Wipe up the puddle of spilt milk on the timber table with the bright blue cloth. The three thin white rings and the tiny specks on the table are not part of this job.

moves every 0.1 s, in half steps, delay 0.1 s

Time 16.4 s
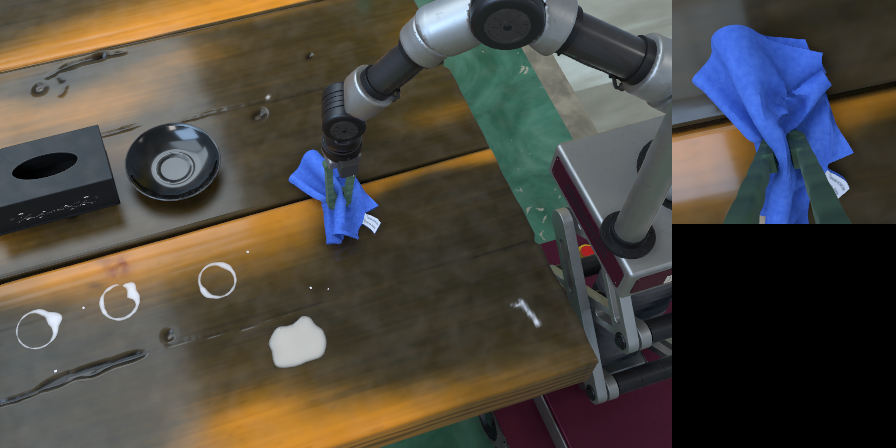C558 R510896508500600500595500532006e568763503

hold
hold
hold
hold
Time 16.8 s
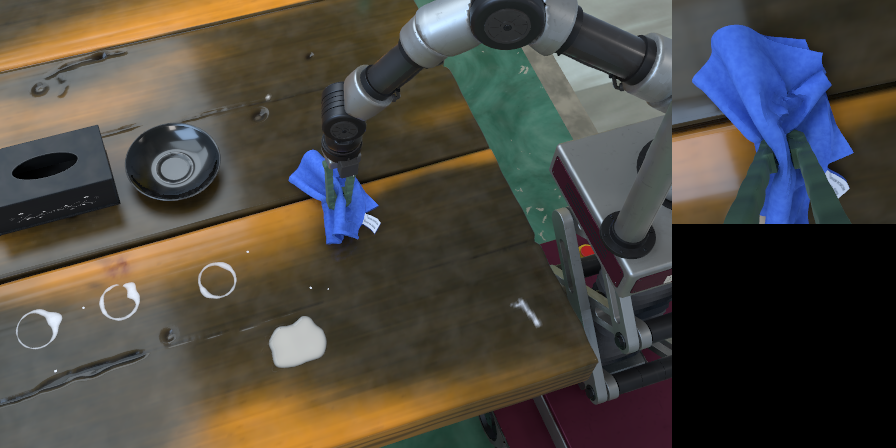C558 R510896508500600500595500532006e568763503

hold
hold
hold
hold
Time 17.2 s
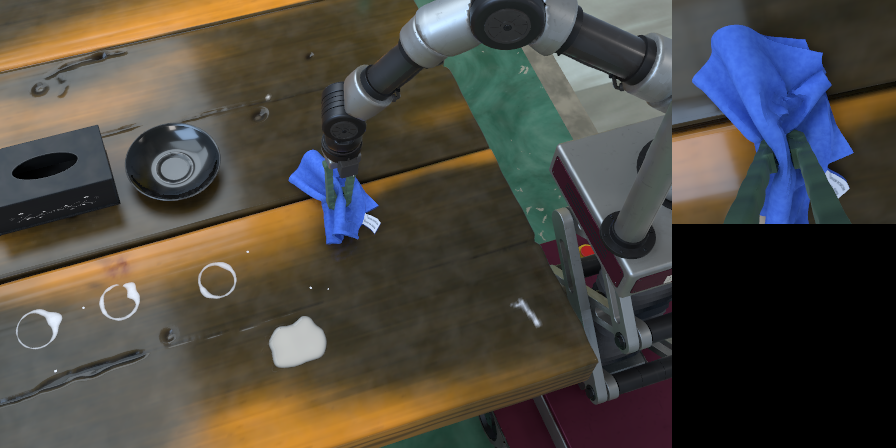C558 R510896508500600500595500532006e568763503

hold
hold
hold
hold
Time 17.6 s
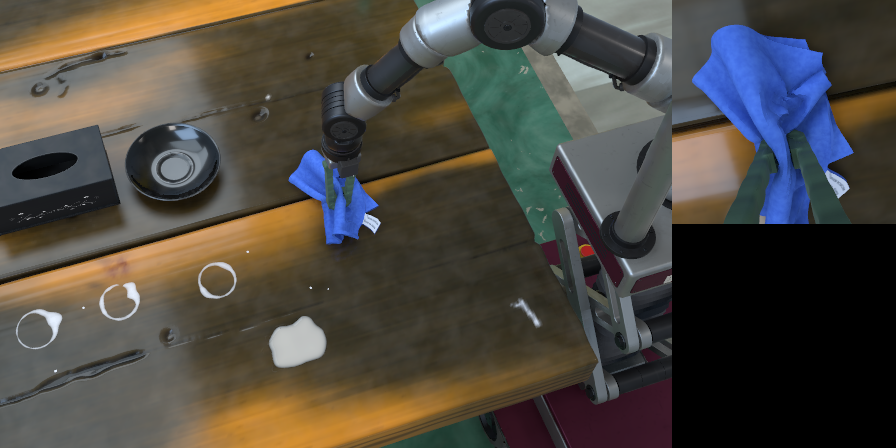C558 R510896508500600500595500532006e568763503

hold
hold
hold
hold
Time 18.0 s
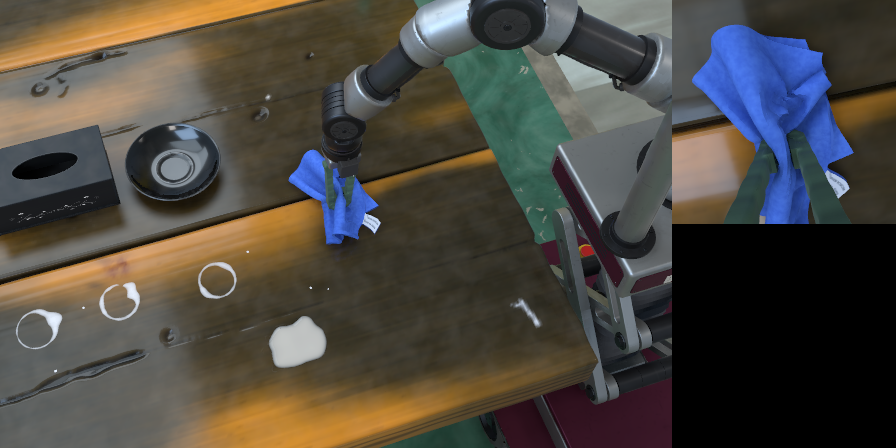C558 R510896508500600500595500532006e568763503

hold
hold
R502502499
R502498499
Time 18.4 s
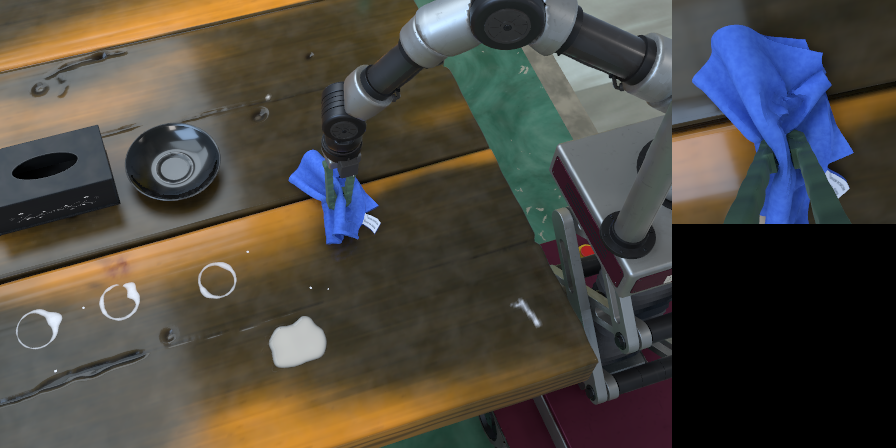C558 R510896508500600500595500532006e568763503

R504490498
R504480498
R501472497
R500468496
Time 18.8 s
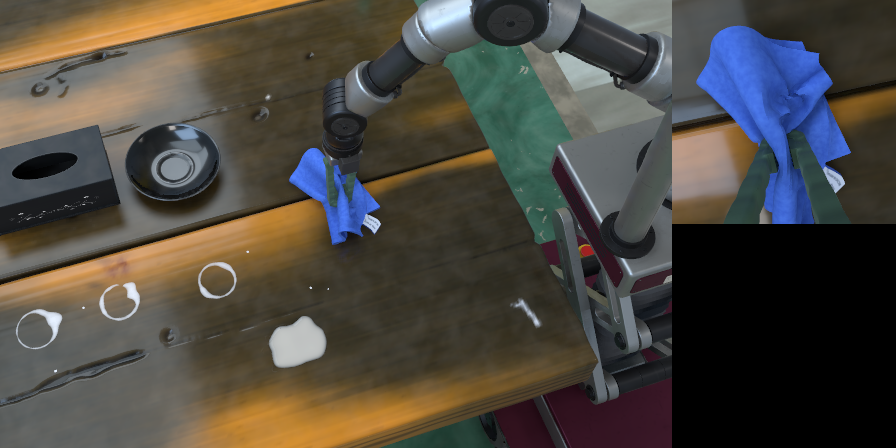C558 R510893508500600500595500532006e569761503

R500464496
R500460496
R502460495500498500500
R503458492500496500500
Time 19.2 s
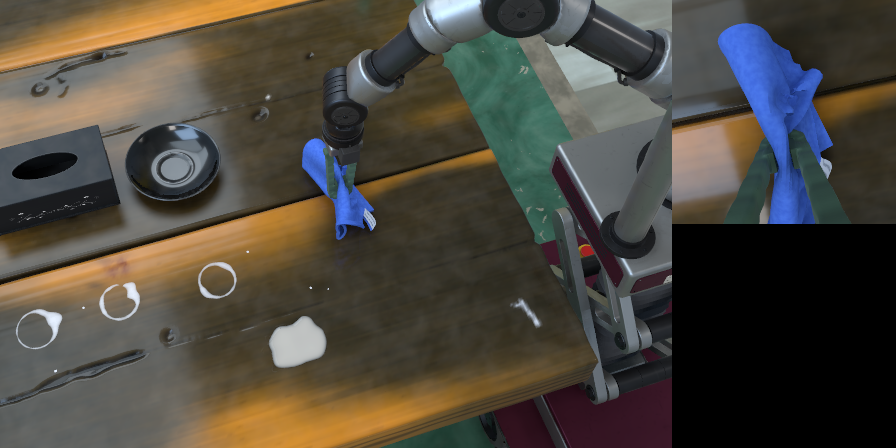C558 R510885507499600500595501532006e571756502

R502456490502494499500
R500454489503490501500
R501456488501488502500
R503458488501486502500
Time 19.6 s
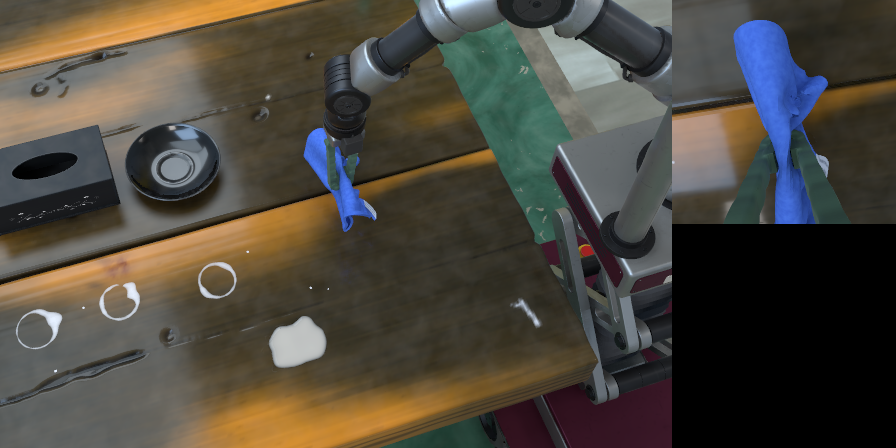C558 R510875505499600500593501538006e575750501

R502458486501482502500
R502460479503478503500
R501462478503476503500
R502466475502476504500
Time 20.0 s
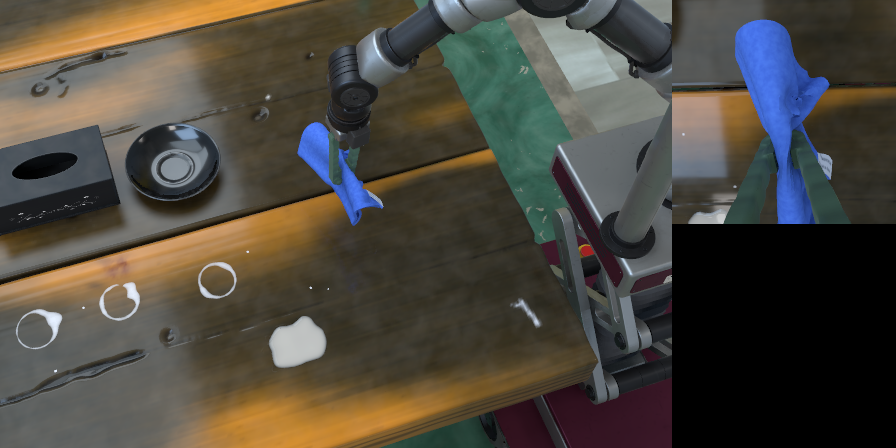C558 R510866502496600501586503551006e580744500

R502468475502474504500
R502470471502472504500
R500474467502470505500
R499478463502468505500
